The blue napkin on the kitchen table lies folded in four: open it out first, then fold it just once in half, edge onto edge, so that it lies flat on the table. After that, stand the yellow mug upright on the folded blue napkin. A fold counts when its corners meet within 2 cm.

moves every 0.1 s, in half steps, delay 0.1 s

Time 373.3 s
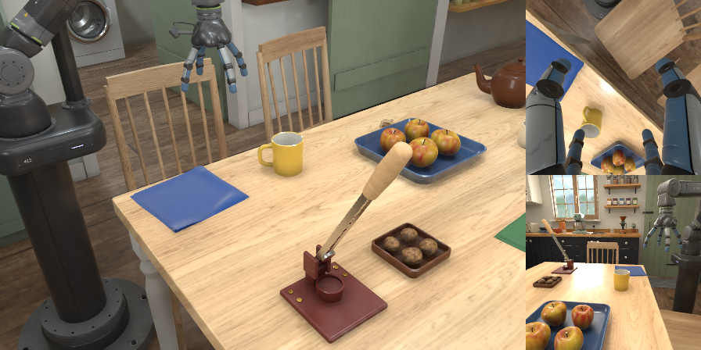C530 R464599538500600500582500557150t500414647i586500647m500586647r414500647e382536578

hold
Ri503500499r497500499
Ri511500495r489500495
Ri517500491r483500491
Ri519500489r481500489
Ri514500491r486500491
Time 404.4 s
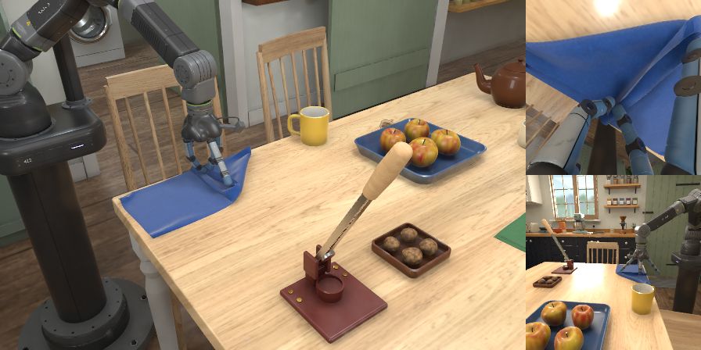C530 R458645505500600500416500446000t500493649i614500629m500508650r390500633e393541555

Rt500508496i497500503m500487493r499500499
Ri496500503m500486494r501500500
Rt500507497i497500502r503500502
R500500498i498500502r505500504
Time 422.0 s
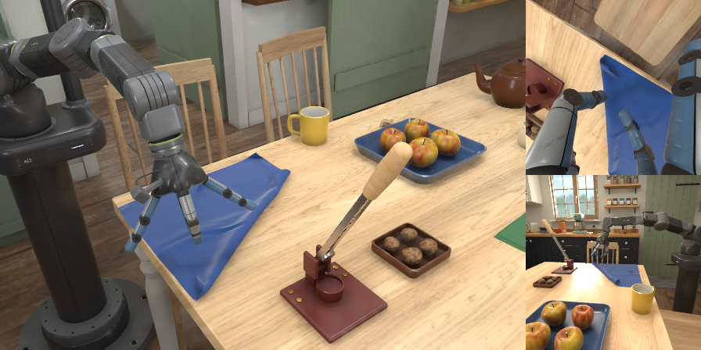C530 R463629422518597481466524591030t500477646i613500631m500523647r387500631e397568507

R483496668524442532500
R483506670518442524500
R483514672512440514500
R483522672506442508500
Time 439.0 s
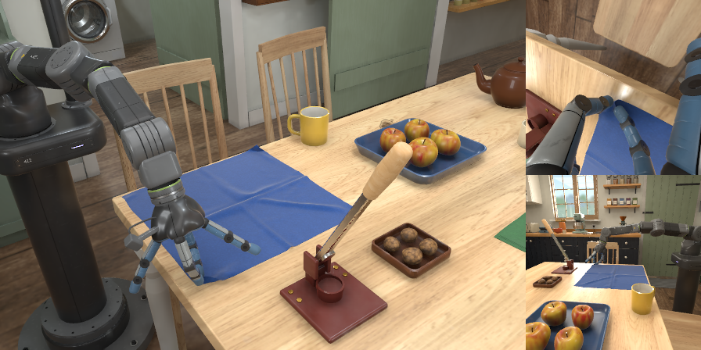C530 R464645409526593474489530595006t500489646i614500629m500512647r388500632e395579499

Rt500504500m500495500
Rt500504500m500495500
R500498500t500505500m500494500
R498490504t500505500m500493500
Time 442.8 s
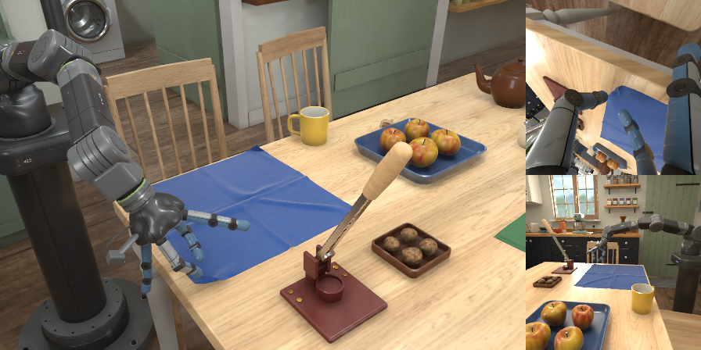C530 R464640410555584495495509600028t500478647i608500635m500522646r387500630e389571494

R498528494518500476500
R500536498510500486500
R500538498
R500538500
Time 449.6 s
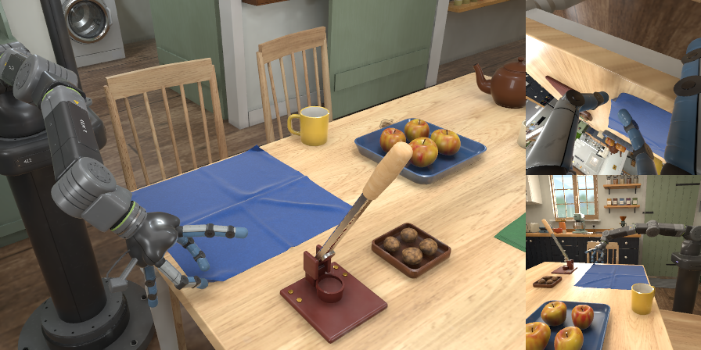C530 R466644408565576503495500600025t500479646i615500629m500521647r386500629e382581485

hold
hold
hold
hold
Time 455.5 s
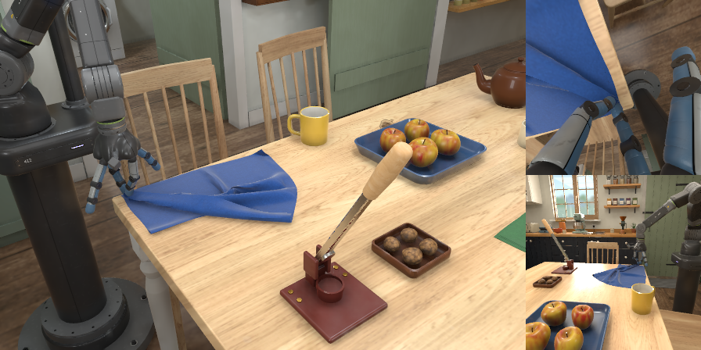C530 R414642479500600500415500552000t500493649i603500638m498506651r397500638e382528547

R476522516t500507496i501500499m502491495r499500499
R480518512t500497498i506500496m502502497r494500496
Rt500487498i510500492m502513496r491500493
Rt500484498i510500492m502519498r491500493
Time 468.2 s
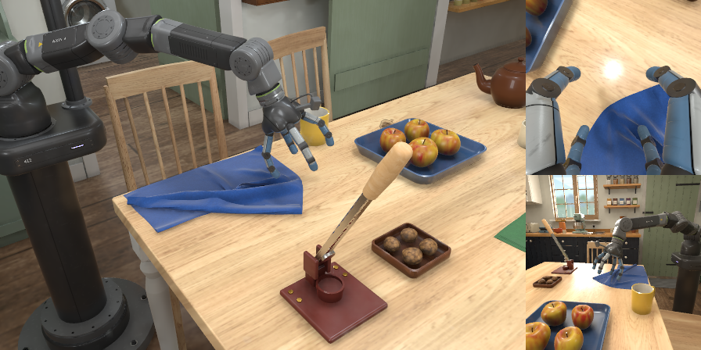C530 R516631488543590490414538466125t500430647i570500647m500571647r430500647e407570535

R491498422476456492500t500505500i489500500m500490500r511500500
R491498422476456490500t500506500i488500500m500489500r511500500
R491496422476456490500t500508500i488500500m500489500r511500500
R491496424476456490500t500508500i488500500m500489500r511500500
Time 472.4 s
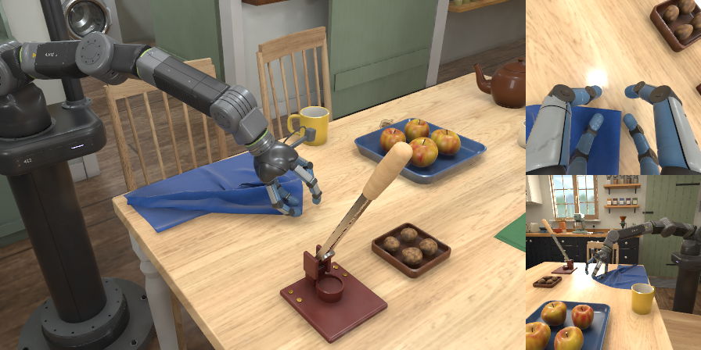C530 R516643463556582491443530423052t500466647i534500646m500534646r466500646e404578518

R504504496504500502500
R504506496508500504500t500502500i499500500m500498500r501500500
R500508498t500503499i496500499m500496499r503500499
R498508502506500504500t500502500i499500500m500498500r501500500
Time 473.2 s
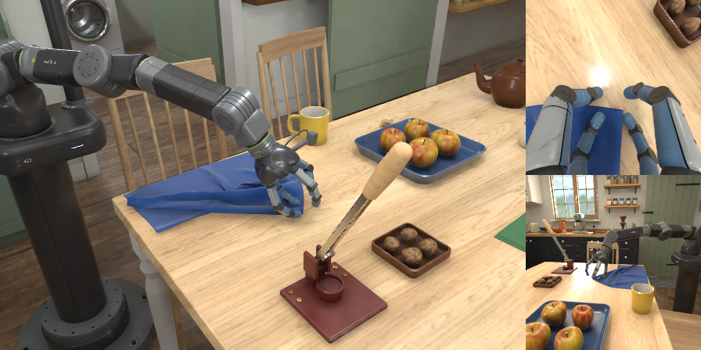C530 R516644463554584494442531424046t500469646i531500646m500531646r471499645e403584514

R496504504t500504499i495500498m500494498r504501499
R496504504t500503501i498500501m500497501r502501502
R496504504t500503501i497500501r501501502
R496502504t500503501m500499502r501501502
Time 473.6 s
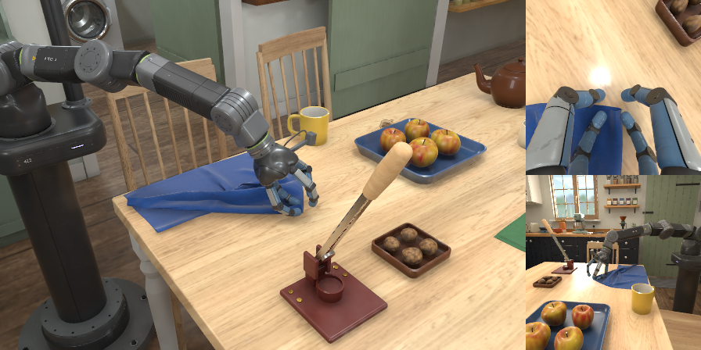C530 R515645464554584494442531424036t500473646i526500645m500526645r475499645e404582515

R496504506t500504500i496500500m500496500r502501501
R496506506t500504498i495500498m500495498r503500499
R496506504t500502500i498500500m500498500r500500501
R496504504t500504500i496500500m500496500r502500501
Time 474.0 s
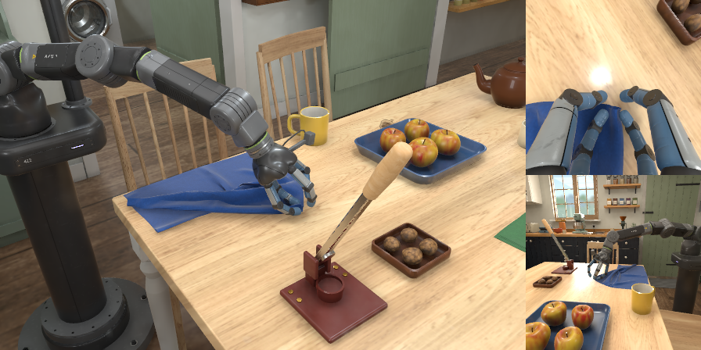C530 R514645465554584494443531424030t500477646i523500646m500523646r479500646e404579517

R496504504m500497501
R496504504t500504500i496500500m500496500r502501501
R496504504t500503500i496500500m500495500r502501501
R496504504t500502499i497500499m500496498r502501499
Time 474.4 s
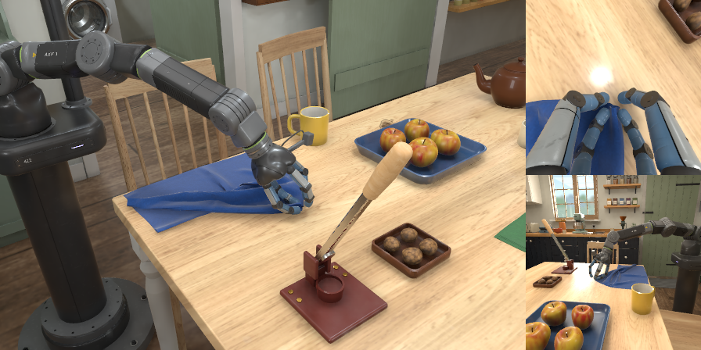C530 R514646465554584494442531424023t500481646i520500646m500520647r483499646e405578519

R496504504t500505498i493500497m500492497r505501498
R496504504m500494497
R496504504t500504499i495500498m500495498r504501499
R498502506t500501502i500500503m500500503r499501503
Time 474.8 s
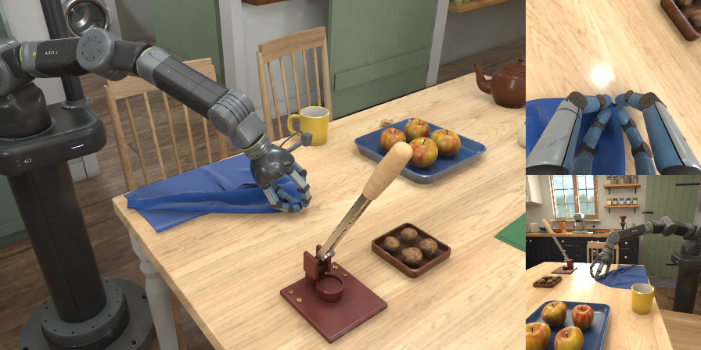C530 R513646466554584494442531424012t500486645i514500644m500514644r487499644e405576520

R498502504t500501502i501500503m500501503r499500503
Rt500502501i500500502m500500502r500500502
Rt500504500i496500500m500496500r502500501
R500500502t500504500i495500500m499495500r503500501
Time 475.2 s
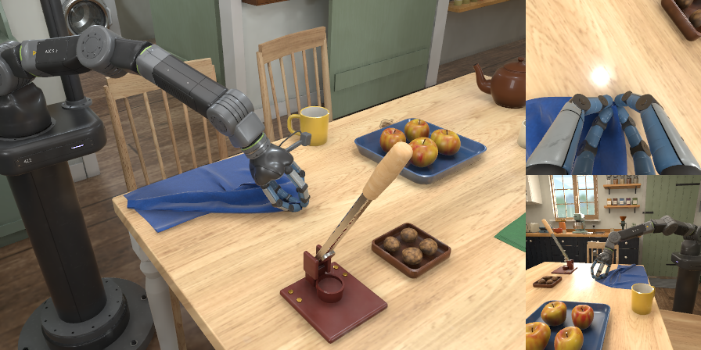C530 R513646466554584494443531424009t500488646i514500647m501513646r489500645e405575521

R500492504t500504500
R498480506t500505500i495500500m499494500r504501501
R498464510t500506499i493500499m499493499r505501500
R498452514t500506499i493500499m499492498r507501499
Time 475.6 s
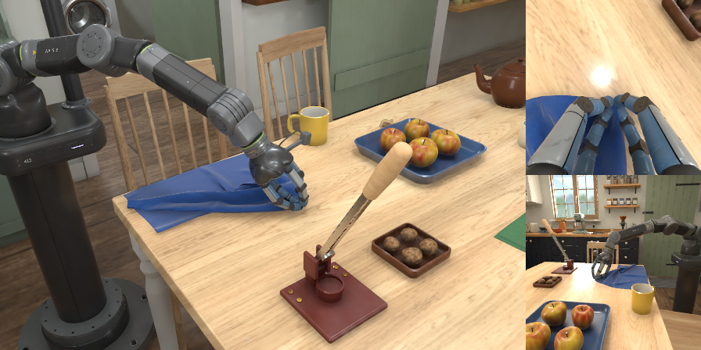C530 R513646467554584494442531424005t500491647i511500648m501512648r490499647e405574521

R498458512t500507499i492499498m499490499r510501500
Rt500507499i490499500m499492499r510501500
Rt500504498i489499500m498492496r508501497
R500496502t500509495i487500493m498484491r517500493
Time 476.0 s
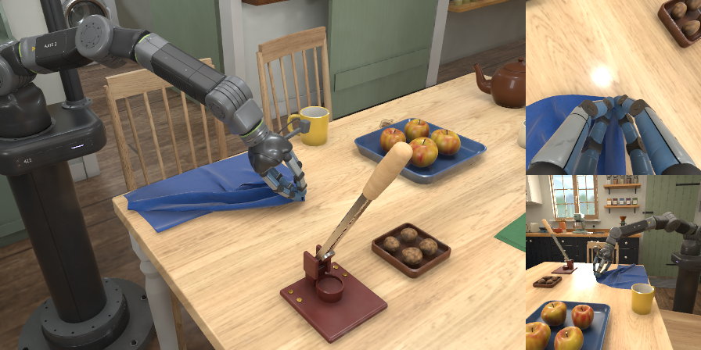C530 R512640468554584494443531424002t500493649i508500649m502511651r491500652e404570523

Rt500511494i484499490m498481491r519500492
hold
Rr519501492
hold
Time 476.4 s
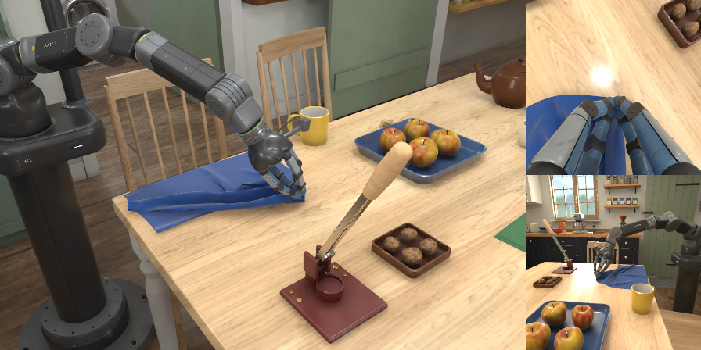C530 R512639469554584494442531424001t500494648i508501650m503510651r492499652e404569524

hold
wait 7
R496476520502492504500
R490452540504486510500
R486432562506478514500
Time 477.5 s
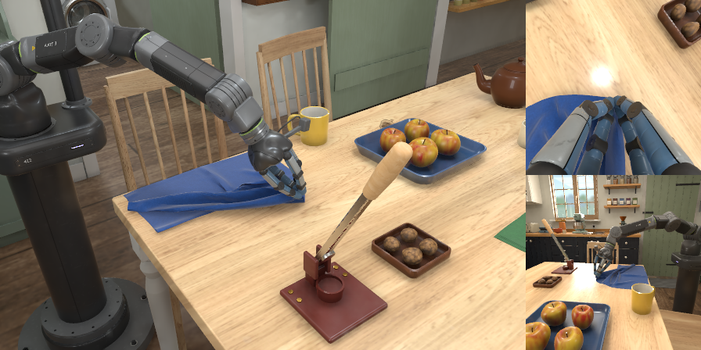C530 R512639469554584494443531424001t500494649i508501650m503510651r492499652e404569524

R485430572506476516500
R483434580508474516500
R481442588508474516500
R479450594508472516500
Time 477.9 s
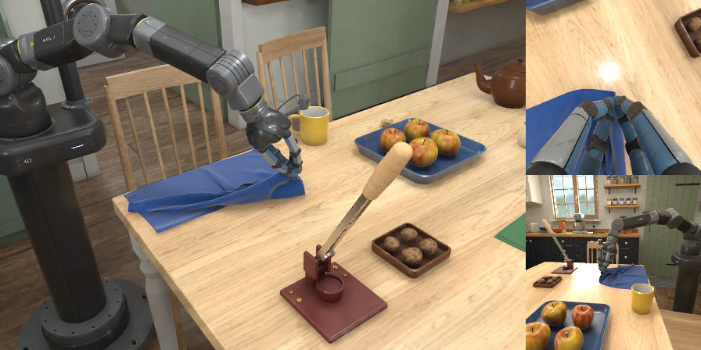C530 R510629479548588502449530419001t500494649i508501650m503510651r492499652e403564526

R477462598510472516500
R475472600510472516500
R473486602512472514500
R469498602512472514500
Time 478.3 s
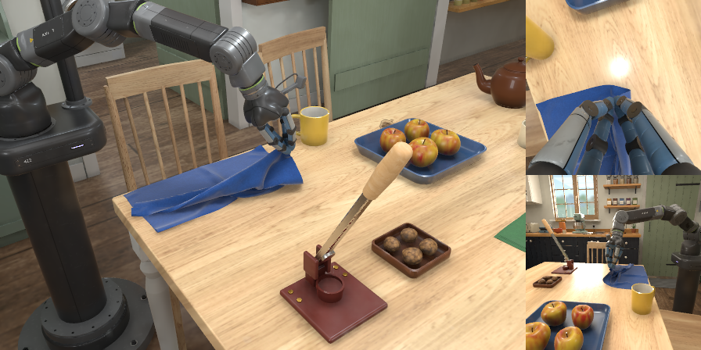C530 R507623493540591513459530414001t500494649i508501650m503510651r492499652e403559531

R467510602512472512500
R465520598512472512500
R463528596512472512500
R463536592514474510500
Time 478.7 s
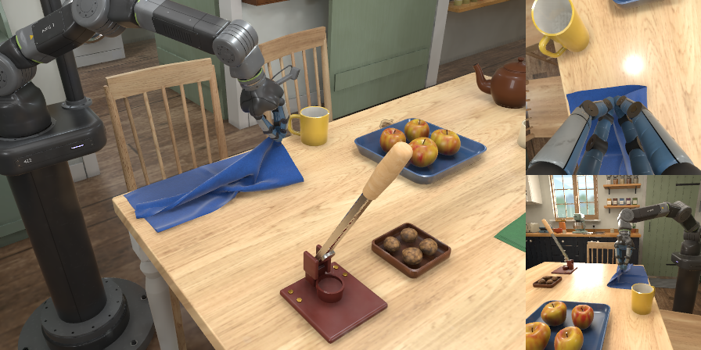C530 R502623509532592523469533411001t500494649i508501650m503510651r492499652e402555536

R463544590514474510500
R465548584514476510500
R467550576514478510500
R473552566514484510500
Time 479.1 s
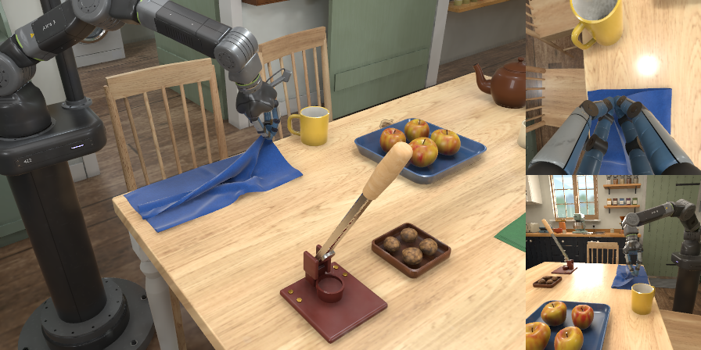C530 R496629522523592533480538410001t500494649i508501650m503510651r492499652e401553541

R478550554514490508500
R486538538
R492522520506498504500
hold
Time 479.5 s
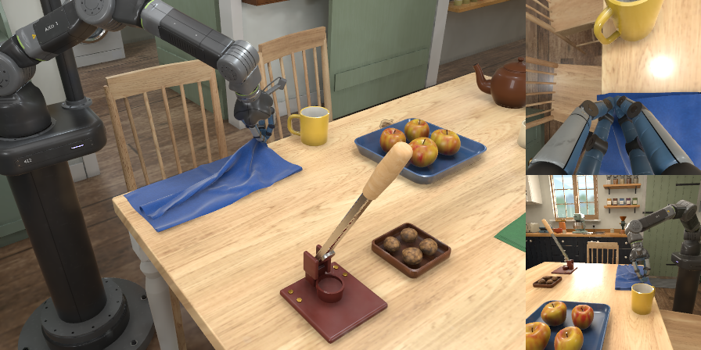C530 R493636531517590541484543411001t500494649i508501650m503510651r492499652e402554542

hold
hold
hold
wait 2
R502504502510498506500
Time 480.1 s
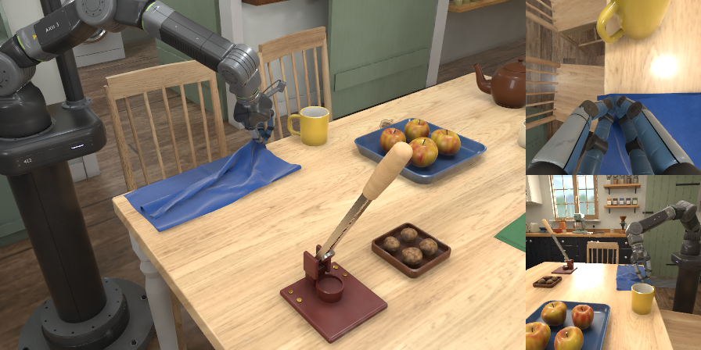C530 R492637532516590542484544412001t500494649i508501650m503510651r492499652e402555542

R504508502520496514500
R506512502528496520500
R506514502532496522500
R504518502528496518500
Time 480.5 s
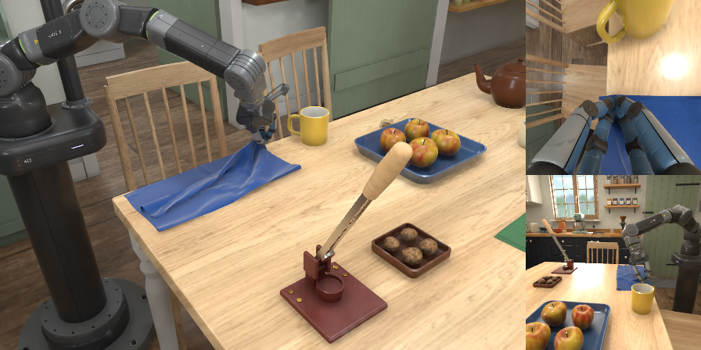C530 R492638533510586549482550415001t500494648i508501650m503510651r492499652e404560538

R502524502524498514500
R502528500
R502528500510500502500
R502522500
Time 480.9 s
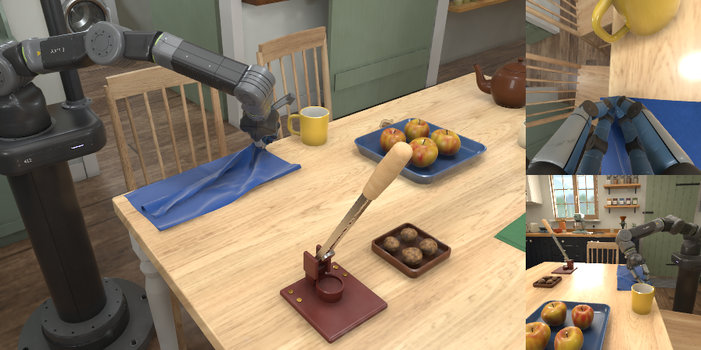C530 R493642533503580559479558422001t500494648i508501650m503510651r492499652e407574530

hold
hold
hold
hold
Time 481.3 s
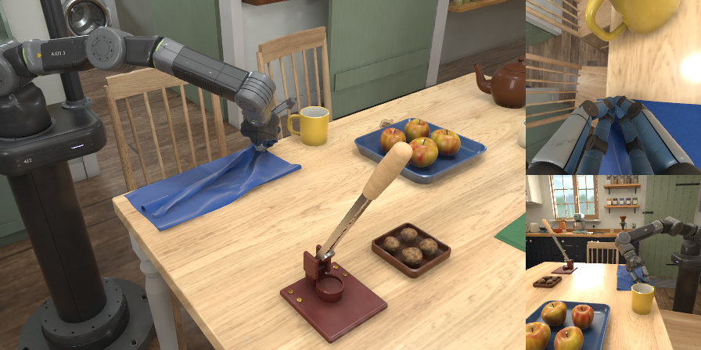C530 R493644534503580561480560423001t500494648i508501650m503510651r492499652e407576528

hold
R500502502490500494500
R498502504478500488500
R496502506468498484500
R496502508464498482500
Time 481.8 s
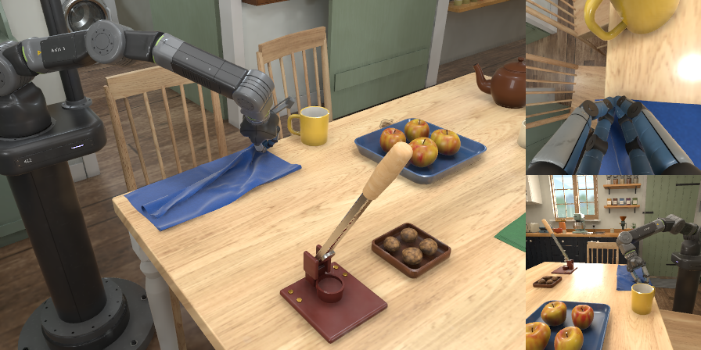C530 R493644534506582556481556420001t500494648i508501650m503510651r492499652e407573531

R494504506462498482500
R494504506462498480500e477422566
R494506506464498478500
R494508506466498478500
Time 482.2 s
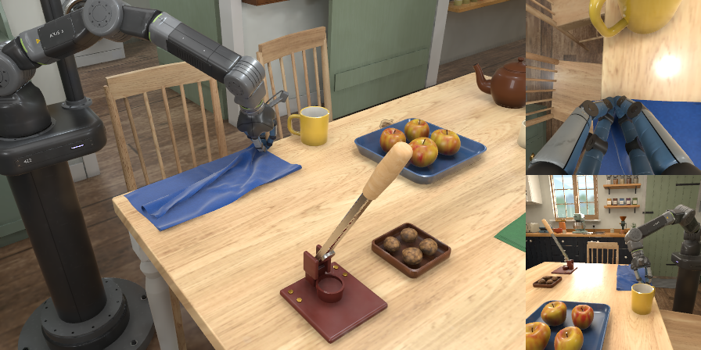C530 R493645534514591540487542410000t500494648i508501650m503510651r492499652e405560541

R496508504474498482500
hold
R498506500
hold
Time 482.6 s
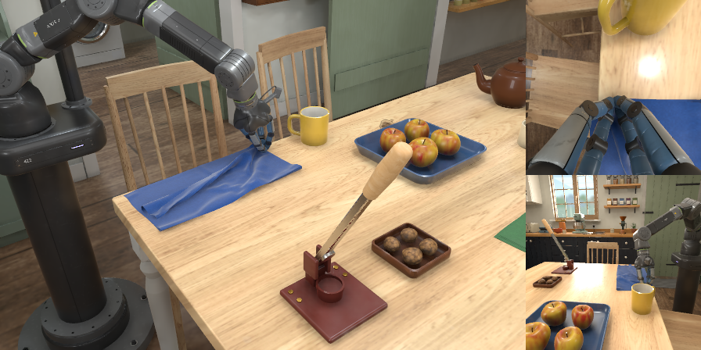C530 R492645535522593528491531405000t500494649i508500650m503510651r492499652e401552549

hold
hold
R504504496
R510504492
R518504486
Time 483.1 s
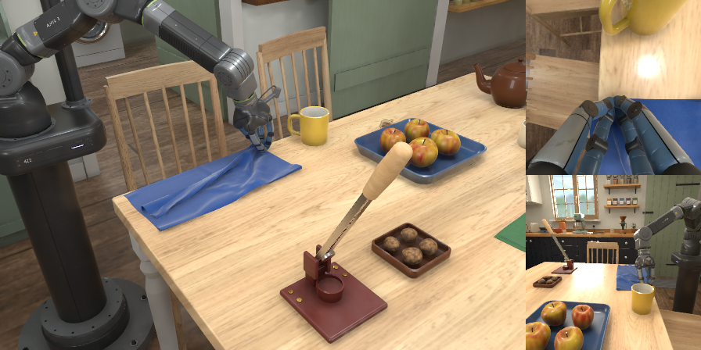C530 R492645535522594528491530405000t500494649i508500650m503510651r492499652e400551549

R526504480
R530504476
R534504474
R532504476
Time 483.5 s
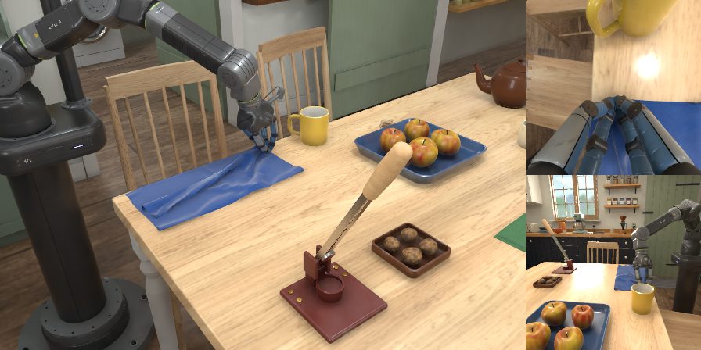C530 R495645532522594528491530405000t500494649i508500650m503510651r492499652e402554547

R528504478
hold
hold
hold
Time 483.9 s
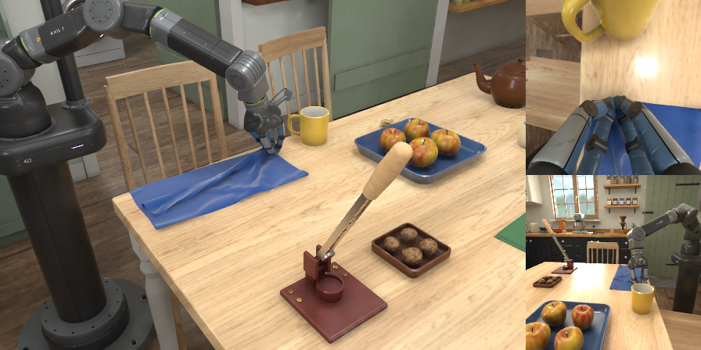C530 R500645529522594527491530405000t500494649i508500650m503510651r492499652e404560544

hold
hold
R506504504i485500492
R508504508t500506496i490500494m497488493r513501494
R508504508t500498498i499500496m497497495r502501496
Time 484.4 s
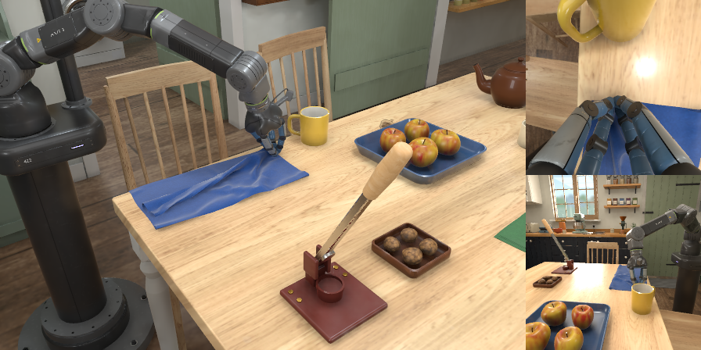C530 R500645529522594527491530405000t500494649i508500650m503510651r492499652e405560544

Rt500493498i505500496m497503495r495501494
Rt500493499i505500497m497504496r492501495
R502502504m498504497r493501494
Rr494501496
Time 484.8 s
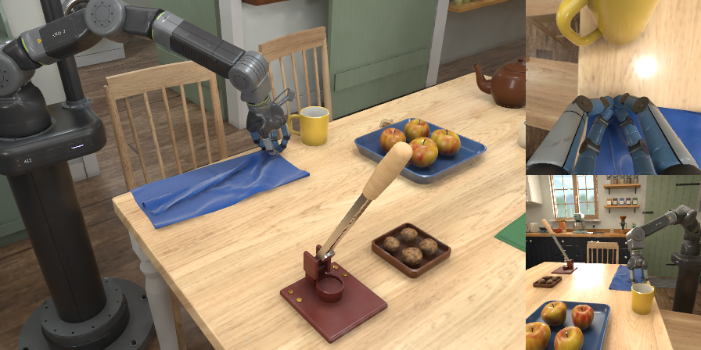C530 R501646529522594527491530405007t500488646i511500647m501512647r489500648e405561544

Rm500501500r499500499
Rr501500501
hold
hold
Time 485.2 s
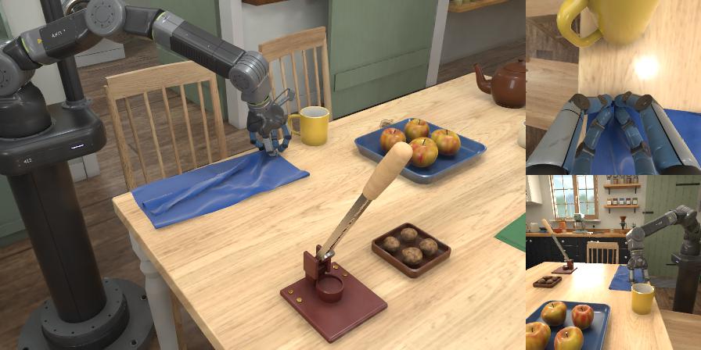C530 R501646530522594528491530405012t500486647i514500647m500514646r485500645e405561544

hold
R502500500490502504500
R502502500482502508500
R502504504476502512500
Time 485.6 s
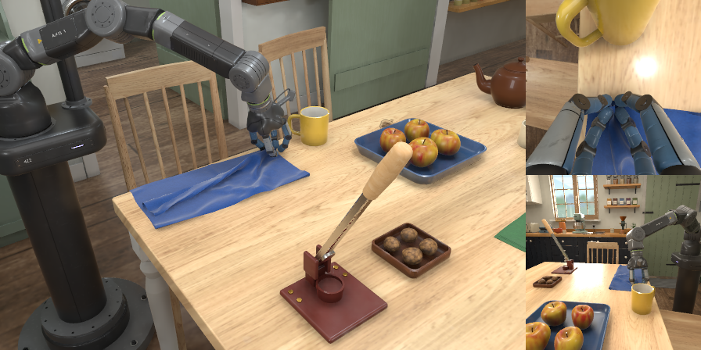C530 R501646530521594526490529405012t500486647i514500647m500514646r486500646e405562544

R502506504476502512500t500497500i503500500m500503501r497500501
R502504506482502508500i504500500
R500504506i503500500
R500502506494502502500t500496499i505500500m500506500r495500500
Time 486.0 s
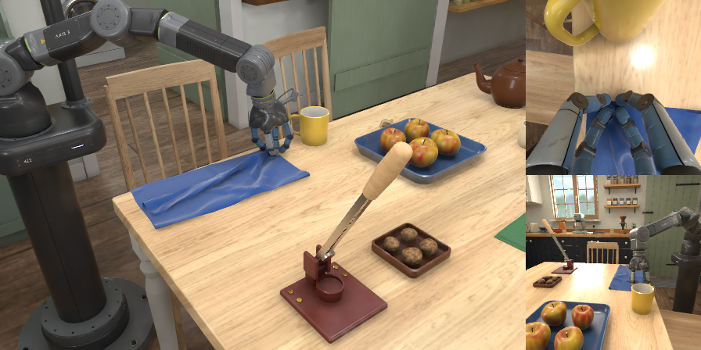C530 R501646530516598515488517402015t500483647i516500646m500515646r484500647e406565548

R500502508498502500500t500498500i502500500r496500500
R502502510500504500500t500495500i505500500m500510500r491499500
R502500508500504500500t500497500i503500500m500508501r493499500
R502500508t500494500i506500500m500511501r489499501
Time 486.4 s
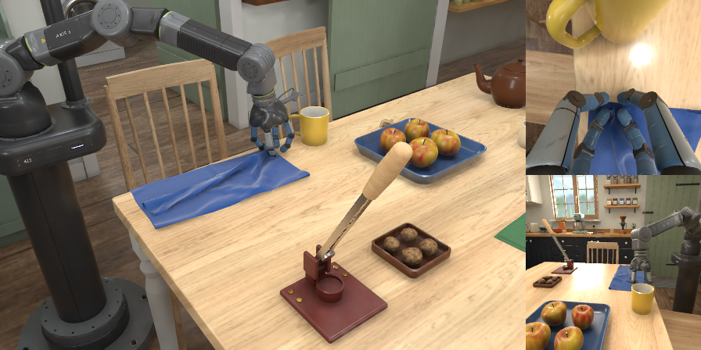C530 R501646531516598514487516402024t500480647i520500646m500520645r480500646e406565549

R502500508t500497500i503500500r492500501
R502500508500502500500t500494500i506500500m500512501r490500500
R502502508500504500500t500497500m500509502r492500501
R502502508t500494500i507500500m500511501r490500500
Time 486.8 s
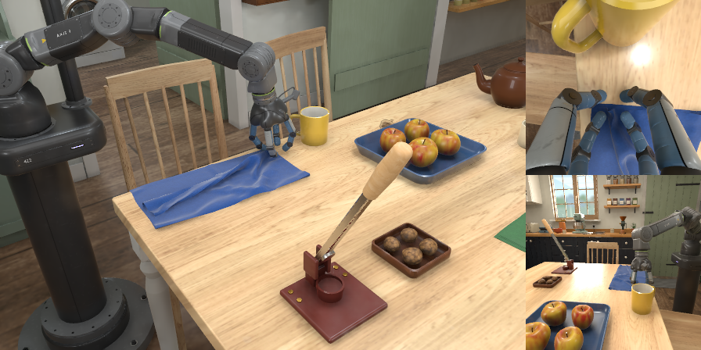C530 R502646532516598513486516402038t500474647i525500646m500528645r471500646e406565550

R502502508i505500500m500510502r492500501
R500502510500504500500t500495500i506500500m500512501r491500500
R500502510m500511502r493500501
hold
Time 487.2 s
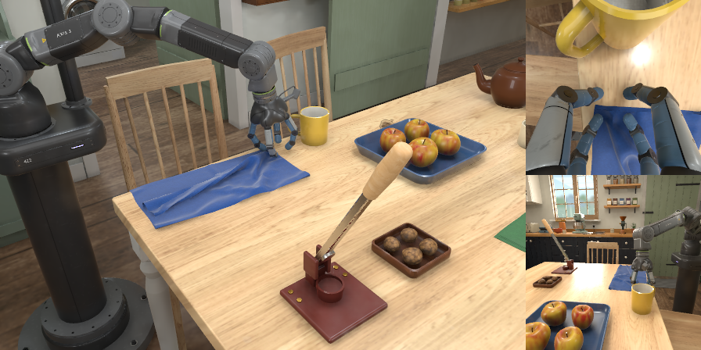C530 R502646533516598513484515402050t500469647i531500646m500534646r464500646e406565551

Rt500499500m499507502r497500501
Rm499505502r499500501
R500504500m499504502r500500501
Rm499503502r501499501
Rm499502502r502499501
R500502500r503499501
R498486498m499501501
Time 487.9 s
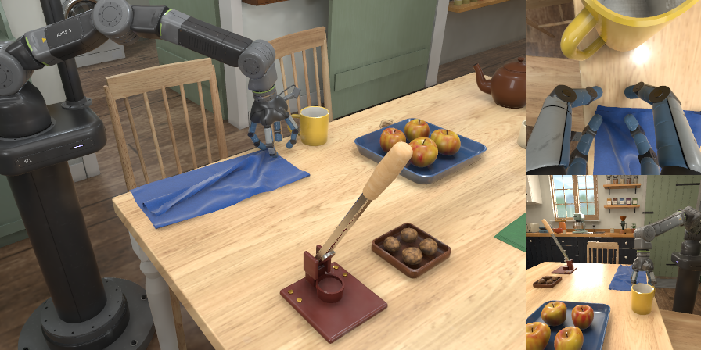C530 R502645534516598512483515403053t500467647i533500646m500537647r463500647e406564551

R496466496500502500500m499501501r503500500
R486446482502512502500m499500500
R472436462502528504500m500497499r502500499
R451440434504550510500m500496499
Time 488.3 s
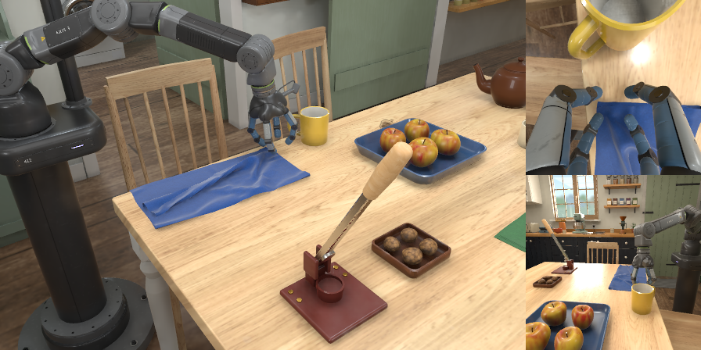C530 R501641533516598512481515403054t500467647i533500646m499537648r466500647e405562552

R435446411506570514500
R423452395506584516500
R421456391506588516500
R437468416504568512500
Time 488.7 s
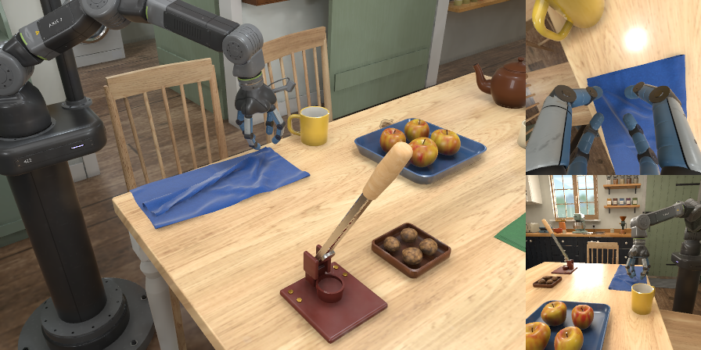C530 R492633520514599510449516415051t500467647i533500646m499534647r467500647e402554551

hold
hold
hold
hold
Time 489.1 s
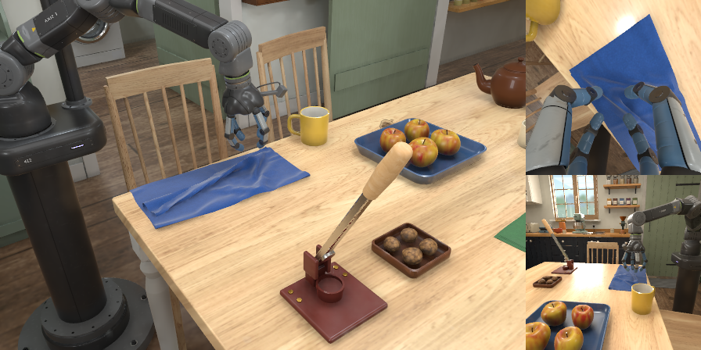C530 R486630512512599508430514430050t500467647i533500646m499534647r467500647e399549550

hold
Rt500499500r499500500
Rt500492503i511500503m501507502r488500503
Rt500476505i538500504m501524504r467500505
Rt500460503i565500493m500541502r441500496
Rt500460499i568500481m500545498r438500486
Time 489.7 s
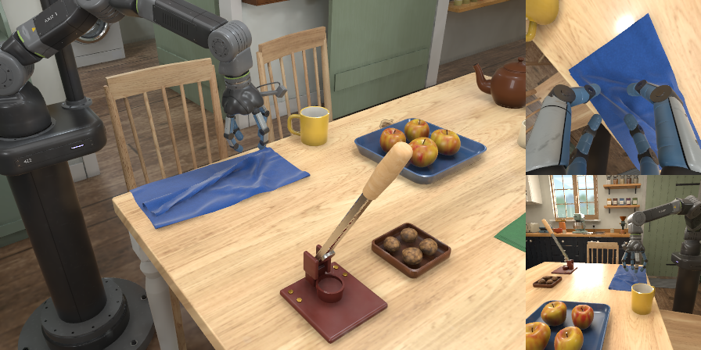C530 R486630512512599508430514430066t500459650i544500650m500541649r456500650e399549550

Rt500468495
Rm500517496r478500488
Ri510500492r487500491
Rt500497499i505500496r489500492
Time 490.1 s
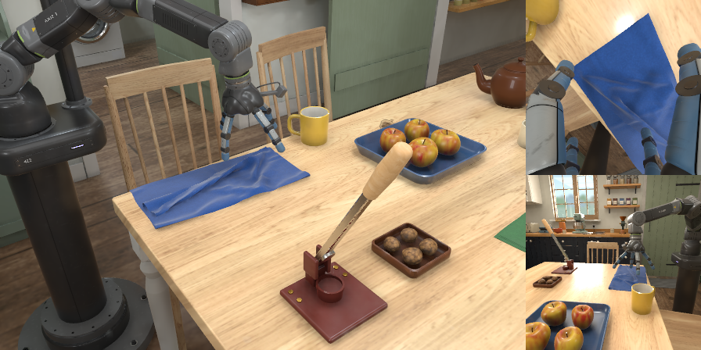C530 R486630512512599508430514430150t500415648i610500633m500584648r397500638e399549550

R496500494500504502500t500506500m500498500r491500493
R476500474502524504500t500513500m500492500
R452500448506550506500m500489500
R429500427508570506500t500510499m500490499
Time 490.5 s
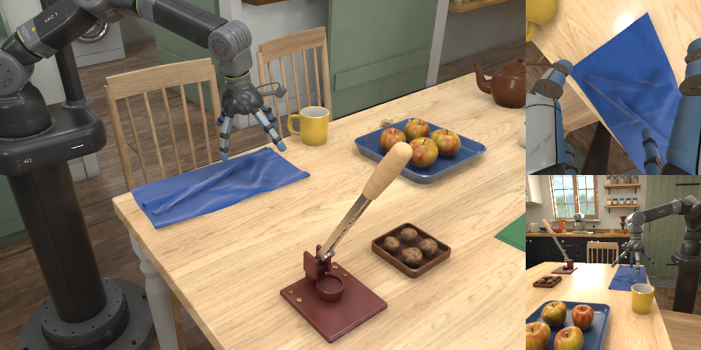C530 R485630511511599508428514432147t500419647i615500629m500583647r386500630e399549550

R419500415508582506500t500507499m500491499
R415500413508584508500m500490500
R415500411508586508500t500505500m500489500
R413500411510586508500t500505500m500488500
